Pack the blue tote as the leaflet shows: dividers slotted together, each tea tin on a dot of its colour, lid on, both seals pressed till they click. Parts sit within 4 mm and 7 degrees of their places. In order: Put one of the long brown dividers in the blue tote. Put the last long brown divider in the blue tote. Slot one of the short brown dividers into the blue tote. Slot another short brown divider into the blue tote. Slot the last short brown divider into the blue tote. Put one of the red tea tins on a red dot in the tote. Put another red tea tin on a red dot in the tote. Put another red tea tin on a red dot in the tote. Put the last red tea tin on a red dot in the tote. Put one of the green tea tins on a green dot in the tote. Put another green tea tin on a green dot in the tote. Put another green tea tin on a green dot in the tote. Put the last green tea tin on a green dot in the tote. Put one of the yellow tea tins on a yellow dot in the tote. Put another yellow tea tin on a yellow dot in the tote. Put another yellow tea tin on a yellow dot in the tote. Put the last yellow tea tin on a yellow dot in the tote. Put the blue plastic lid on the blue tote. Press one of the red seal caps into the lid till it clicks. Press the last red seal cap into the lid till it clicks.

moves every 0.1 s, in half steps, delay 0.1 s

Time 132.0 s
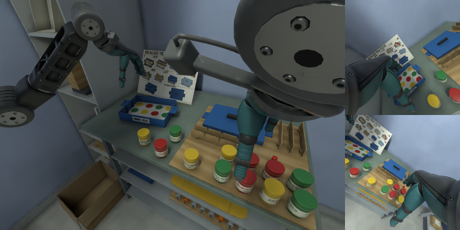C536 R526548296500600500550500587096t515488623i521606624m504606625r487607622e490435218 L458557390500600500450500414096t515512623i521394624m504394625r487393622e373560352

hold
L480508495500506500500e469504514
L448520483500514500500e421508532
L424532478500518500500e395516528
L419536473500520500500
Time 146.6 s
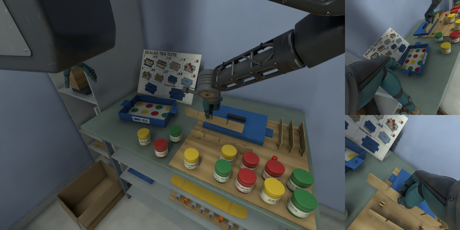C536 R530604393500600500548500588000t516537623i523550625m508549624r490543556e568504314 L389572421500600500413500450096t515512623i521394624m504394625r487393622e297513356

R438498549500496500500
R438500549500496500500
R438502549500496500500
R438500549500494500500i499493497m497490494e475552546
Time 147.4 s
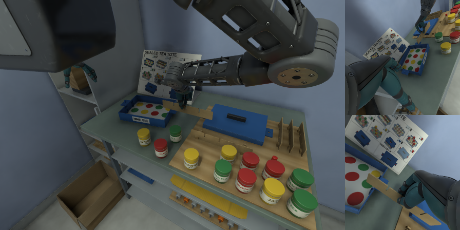C536 R503603414500600499542501591000t516537624i524550625m508549624r490543556e557527332 L389572421500600500413500450096t515512623i521394624m504394625r487393622e297513356

R439498550500496500500
R438498549500496500500e462534555
R438498549502494501500
R438500549
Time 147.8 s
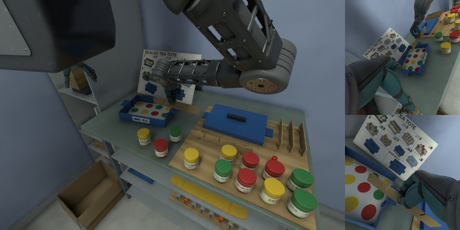C536 R490603425500600500539500592000t516537623i524551625m508549624r490543556e549535343 L389572421500600500413500450096t515512623i521394624m504394625r487393622e297513356

R438502548500496500500
R438500549500496500500
R438498549500496500500
R440498548500496500500e451514554
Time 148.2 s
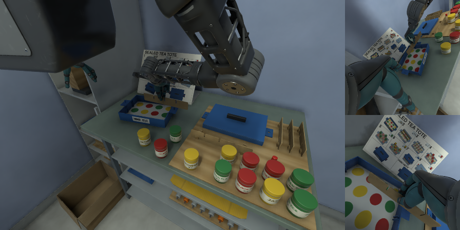C536 R476603435500600499536501593000t516537623i524551625m508549624r490543556e537541353 L389572421500600500413500450096t515512623i521394624m504394625r487393622e297513356

R440498548500496500500
R439498550502496501500
R438500548502496501500
R446506540500496500500i498495498m497489493
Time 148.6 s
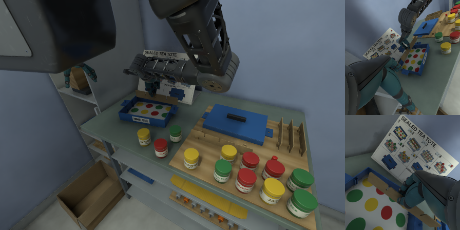C536 R463603446500600500533500594000t516537623i524551625m508549624r490543556e526544364 L389572421500600500413500450096t515512623i521394624m504394625r487393622e297513356

R460516531500496500500
R478524518
R490526506i498493497m500492495e487500507
R497516501m501493496
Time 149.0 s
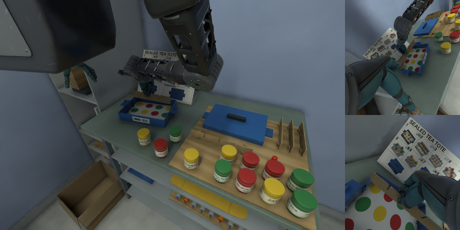C536 R457607450500600499532501595000t516537623i523552625m504548624r490543556e519544368 L389572421500600500413500450096t515512623i521394624m504394625r487393622e297513356

R502504501
R500500500
Rt500517493m499491495
hold
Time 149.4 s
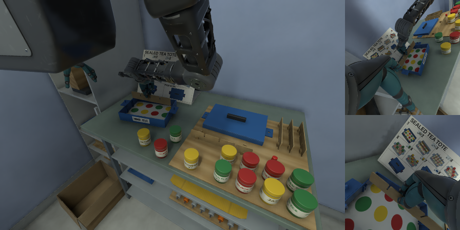C536 R458608450500600500532500595000t516538623i523552625m506549624r490543556e519544368 L389572421500600500413500450096t515512623i521394624m504394625r487393622e297513356

R500500500503496499500
R498502499503492499500
R499504497504490502500
R501504498504490502500
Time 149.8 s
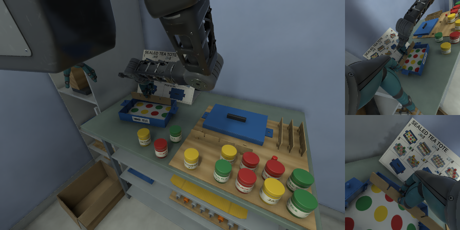C536 R457608450499600502527499596000t516538623i523552625m504549624r490543556e520544367 L389572421500600500413500450096t515512623i521394624m504394625r487393622e297513356

R503506499504490500500
R500504500504490500500
R498504499504490500500
R500502500504492502500
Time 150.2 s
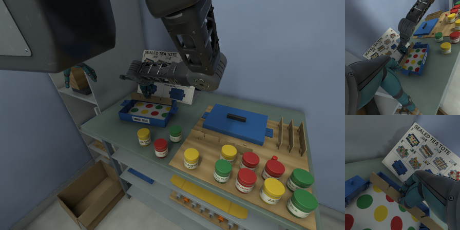C536 R457609450499600505520495598000t516538623i523552625m504549624r490543556e522544366 L389572421500600500413500450096t515512623i521394624m504394625r487393622e297513356

R500502500502494501500
hold
hold
hold
hold
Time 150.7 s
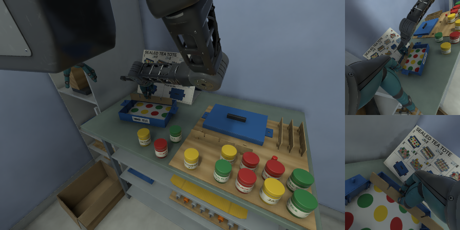C536 R457609450499600506517495598000t516538623i523552625m504549624r490543556e523544366 L389572421500600500413500450096t515512623i521394624m504394625r487393622e297513356

R498502499t499516493i498492497m501492495
R498504499
R500506500
R500506500
R500506500
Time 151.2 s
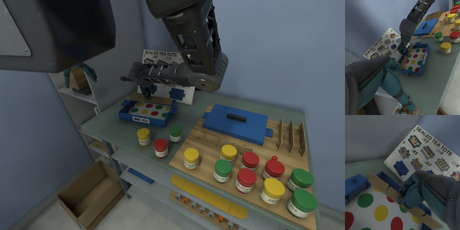C536 R457610450499600506517495598000t515538623i523551625m507549624r490543556e523544366 L389572421500600500413500450096t515512623i521394624m504394625r487393622e297513356

R500508500
R501510498i499493497m498490495
R501510498
R500510500
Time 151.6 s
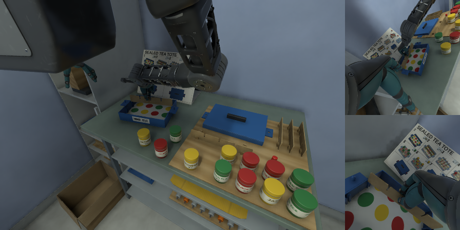C536 R457612450499600506517495598000t515537623i524551625m506549624r490543556e522545365 L389572421500600500413500450096t515512623i521394624m504394625r487393622e297513356

R500510500
R500508500
R500506500
hold
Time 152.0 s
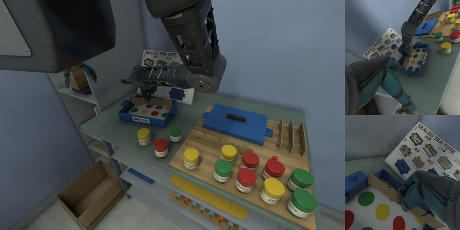C536 R457614450499600506517495598000t515537623i524551625m506549624r490543556e521545365 L389572421500600500413500450096t515512623i521394624m504394625r487393622e297513356

hold
hold
R503496499503500504500
R503492499504502504500
R504490497506502505500
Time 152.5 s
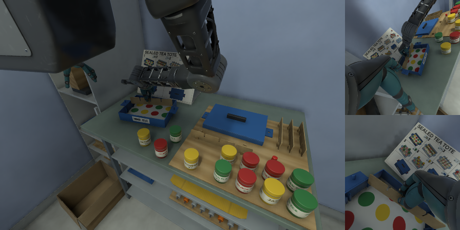C536 R457613450497600507517494598000t515537623i524551625m506549624r490543556e522545365 L389572421500600500413500450096t515512623i521394624m504394625r487393622e297513356

R501490498506500505500
R501490498504500504500
R501492498504500504500
R500494500
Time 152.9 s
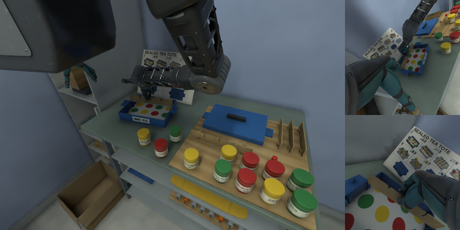C536 R457611450494599511518490598000t515537623i524551625m506549624r490543556e524545362 L389572421500600500413500450096t515512623i521394624m504394625r487393622e297513356

hold
hold
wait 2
R501498498
R500496500
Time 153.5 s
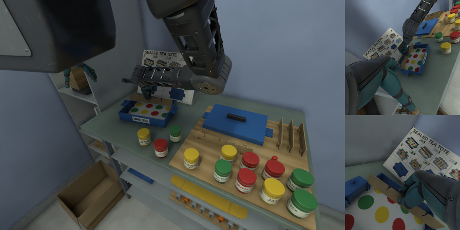C536 R457611450493599511518490598000t515537623i524551625m506549624r490543556e525545362 L389572421500600500413500450096t515512623i521394624m504394625r487393622e297513356

R500498500500502500500
R499500502501506498500
R500500500501506498500
R500500500500506500500e497498505
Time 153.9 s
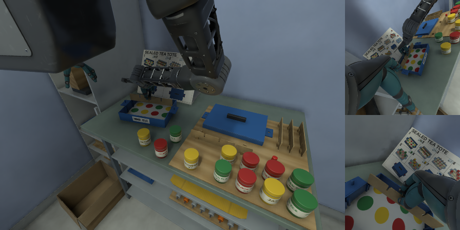C536 R457610450494599512521489597000t515537623i524551625m506549624r490543556e524545362 L389572421500600500413500450096t515512623i521394624m504394625r487393622e297513356

hold
hold
hold
R500502500501500498500
R502502501502502496500
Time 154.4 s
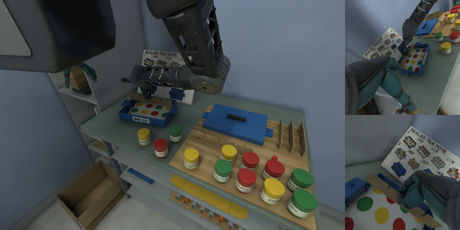C536 R457610450494599512523490597000t515537623i524551625m506549625r490543556e523545363 L389572421500600500413500450096t515512623i521394624m504394625r487393622e297513356

R502504501500502496500
R500504500
R498504499499500497500
R498506499499500497500
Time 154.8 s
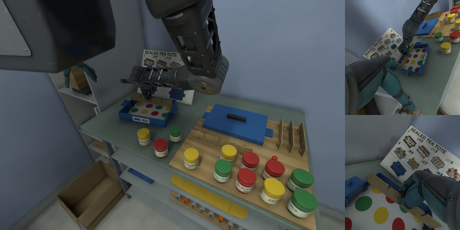C536 R458611450497599512523489597000t515537623i524551625m506549625r490543556e522546363 L389572421500600500413500450096t515512623i521394624m504394625r487393622e297513356

R497506501500500496500
R499506502500498496500
R499504502499498497500
R500504500499500497500
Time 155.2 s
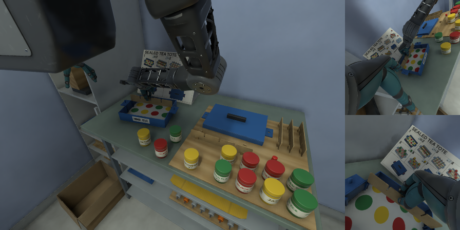C536 R458613450500599512522489597000t515537623i524551625m506549624r490543556e521546364 L389572421500600500413500450096t515512623i521394624m504394625r487393622e297513356

R498506499499502497500
R498506499499500497500
R500504500
hold
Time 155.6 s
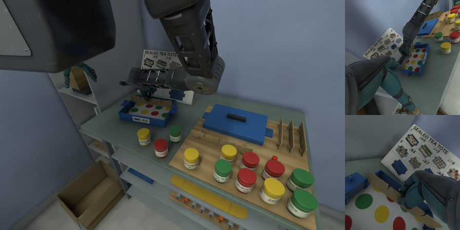C536 R457614450502599511522489597000t515537623i524551625m506549625r490543556e520546364 L389572421500600500413500450096t515512623i521394624m504394625r487393622e297513356

hold
R500506500
R500510500
R500514500498500499500
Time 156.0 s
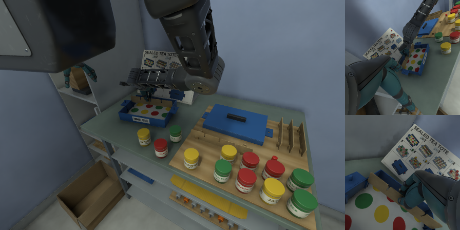C536 R457615450502599511522489597000t515537623i524551625m506549624r490543556e520546364 L389572421500600500413500450096t515512623i521394624m504394625r487393622e297513356

R500516500
R500518500
R500518500
R500516500
